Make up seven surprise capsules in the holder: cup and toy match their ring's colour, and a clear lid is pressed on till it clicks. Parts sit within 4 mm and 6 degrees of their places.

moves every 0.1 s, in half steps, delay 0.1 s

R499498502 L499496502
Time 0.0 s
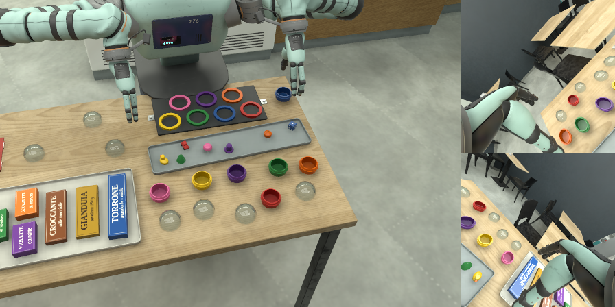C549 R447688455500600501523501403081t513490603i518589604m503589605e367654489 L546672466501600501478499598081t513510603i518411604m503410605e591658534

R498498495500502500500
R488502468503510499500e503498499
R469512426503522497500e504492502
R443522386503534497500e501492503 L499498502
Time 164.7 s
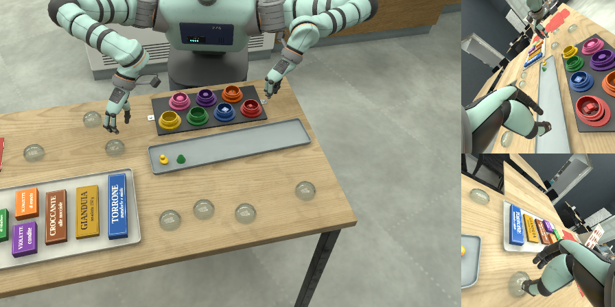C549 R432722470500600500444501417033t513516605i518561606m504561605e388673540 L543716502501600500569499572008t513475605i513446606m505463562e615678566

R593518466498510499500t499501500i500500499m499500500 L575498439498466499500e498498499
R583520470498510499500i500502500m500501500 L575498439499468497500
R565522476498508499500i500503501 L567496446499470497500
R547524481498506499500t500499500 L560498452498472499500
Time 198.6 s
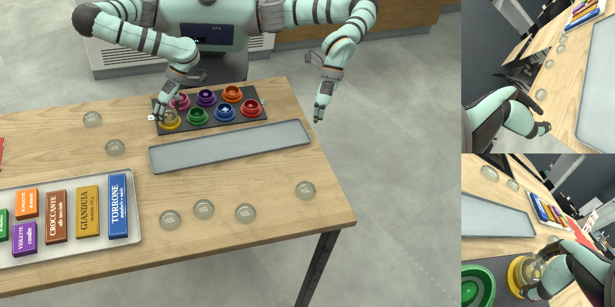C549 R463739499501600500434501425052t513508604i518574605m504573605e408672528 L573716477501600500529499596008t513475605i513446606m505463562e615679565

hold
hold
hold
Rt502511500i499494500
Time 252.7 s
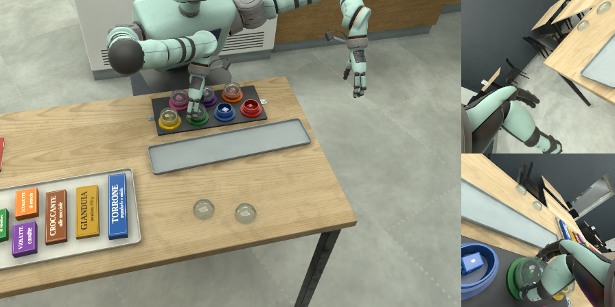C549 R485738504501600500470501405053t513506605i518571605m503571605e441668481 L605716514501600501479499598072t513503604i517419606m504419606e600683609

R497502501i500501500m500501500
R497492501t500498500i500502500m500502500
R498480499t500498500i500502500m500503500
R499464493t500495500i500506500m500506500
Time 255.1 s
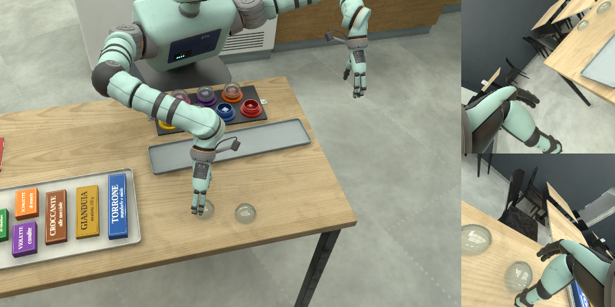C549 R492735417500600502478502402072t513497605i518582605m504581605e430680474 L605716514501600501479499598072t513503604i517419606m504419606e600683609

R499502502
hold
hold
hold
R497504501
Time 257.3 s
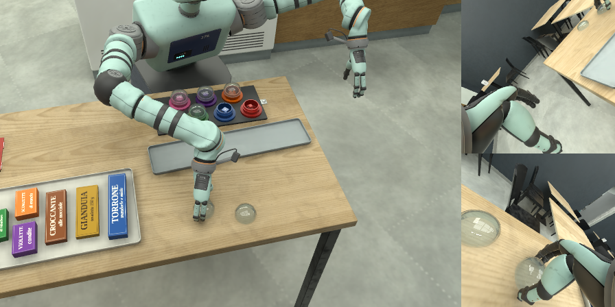C549 R493746416500600501478501402054t513503604i518570605m504569606e430687472 L605716514501600501479499598072t513503604i517419606m504419606e600683609

Rt500514500i499494500m500500499
R497492501m500497500
R497484501498500499500i500491500m500495500
R498468504
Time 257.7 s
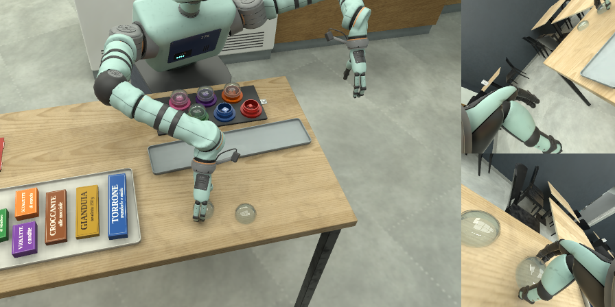C549 R493745416500600501478501402053t513506604i518571605m503572605e430687472 L605716514501600501479499598072t513503604i517419606m504419606e600683609

R498448506i500491499
R500436520
R505430548
R509440574
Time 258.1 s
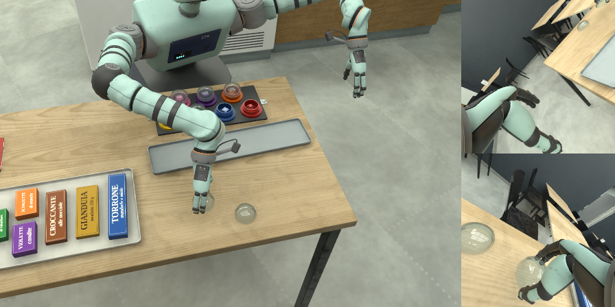C549 R493736418501600500478500402053t512505604i518570605m503571605e429681474 L605716514501600501479499598072t513503604i517419606m504419606e600683609

R510460592
R512480603
R515492607
R516498605
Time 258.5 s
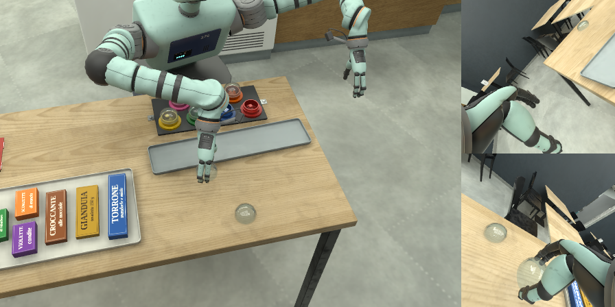C549 R495727437501600499478500402052t512505604i518569605m503571605e426672477 L605716514501600501479499598072t513503604i517419606m504419606e600683609

R515500607
R517498607
R517498607
R517498607
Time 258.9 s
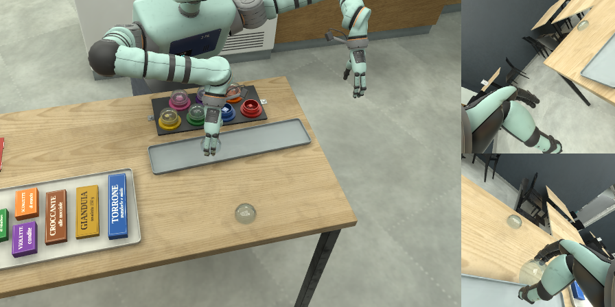C549 R499727460501600499478499402051t513505604i518568605m503571606e430667480 L605716514501600501479499598072t513503604i517419606m504419606e600683609

R515498607
R515498607e554496512
R515498607
R514502604
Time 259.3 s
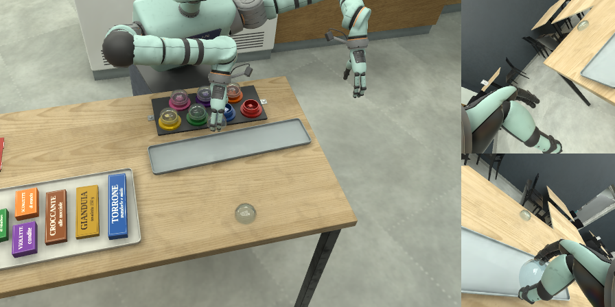C549 R503727483501600499478499402051t513505604i518568605m503571606e439664483 L605716514501600501479499598072t513503604i517419606m504419606e600683609

R514506598
R513514582
R508524562
R503526538
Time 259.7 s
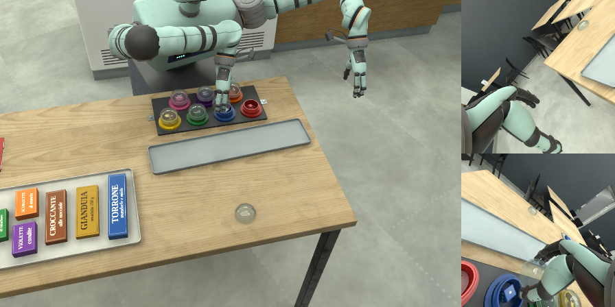C549 R506729504501600499478500402051t513505604i518568605m503571606e453663488 L605716514501600501479499598072t513503604i517419606m504419606e600683609

R499522517
R498514506
hold
hold
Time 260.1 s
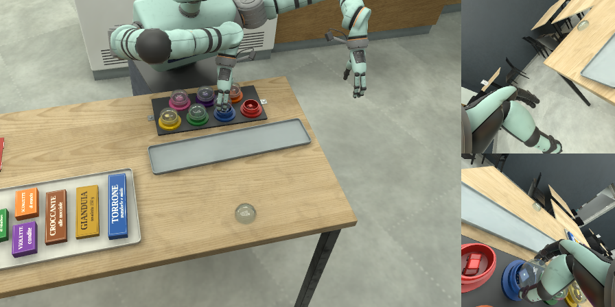C549 R507734509501600500478500402051t513505604i518568605m503571606e458666489 L605716514501600501479499598072t513503604i517419606m504419606e600683609

hold
hold
R498498499
hold
hold
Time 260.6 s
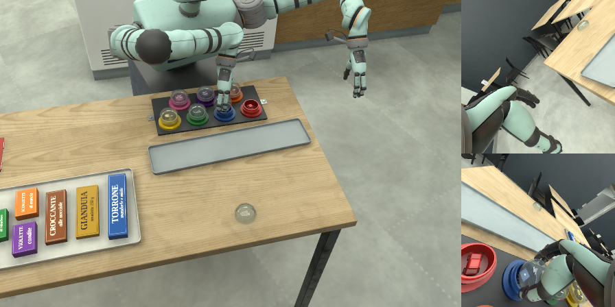C549 R507734509501600500478500402051t513505604i518568605m503571606e458666489 L605716514501600501479499598072t513503604i517419606m504419606e600683609

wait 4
R504500500
R511504500
R508506501t501512500i499495500
R502506501
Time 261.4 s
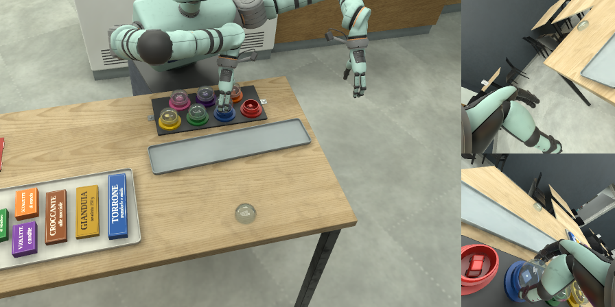C549 R508735509501600500478500402051t513505604i518568605m503571606e459666489 L605716514501600501479499598072t513503604i517419606m504419606e600683609

R497506501
R496506500
R496506500
R497508501
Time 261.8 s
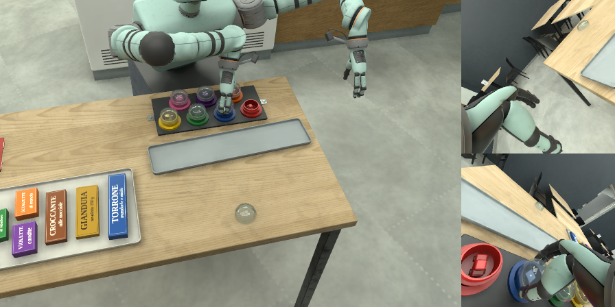C549 R509737509501600500478500402051t513506605i518569605m503571606e460668489 L605716514501600501479499598072t513503604i517419606m504419606e600683609

R497508501
R497506501
R497502501
hold
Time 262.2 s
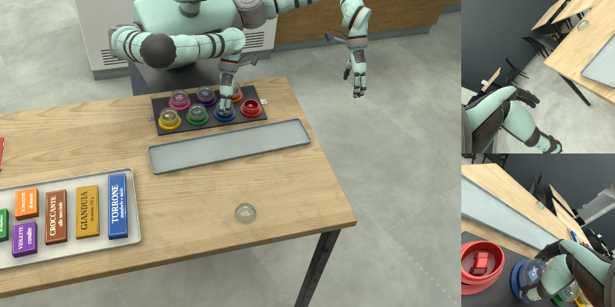C549 R509739509501600500478500402051t513506605i518569605m503571606e461669488 L605716514501600501479499598072t513503604i517419606m504419606e600683609

hold
Rt500505500i500497500m501497500
Rt501500500i500500501m500499500
Rt500499500i500501500m500501500
Rt500499500i500501500m500502500
Rt500498500i500502499m500502500
Rt500497500i500503500m500503500
